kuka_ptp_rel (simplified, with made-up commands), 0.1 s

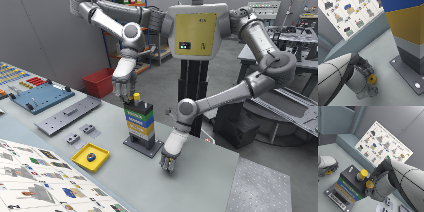R joints 97 66 -104 131 49 -68 104, 608 -196 250, 1 0 -100, 99 -11 1, 20, tips 16 33 134, 22 70 136, 5 69 135, -11 64 131. L joints 69 31 -95 90 30 -52 86, 690 -8 16, 0 0 -100, -97 26 0, 42, tips 14 -21 134, 25 -80 135, 6 -80 135, -11 -80 132. Torso joints 831. Base. Camera 1070 83 570, -78 -26 -57, -30 95 -4

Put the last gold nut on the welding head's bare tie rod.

R: PTP_REL {A1 0.19, A2 -1.27, A3 0.41, A4 -0.23, A5 1.41, A6 -3.19, A7 3.89}
R: GRIP(5.0)
R: SET_thumb({thumb_x -0.5, thumb_y -3.3, thumb_z 2.6})
R: SET_index({index_x 0.0, index_y 2.2, index_z 1.2})
R: SET_middle({middle_x 0.2, middle_y 1.3, middle_z 0.5})
L: GRIP(43.4)
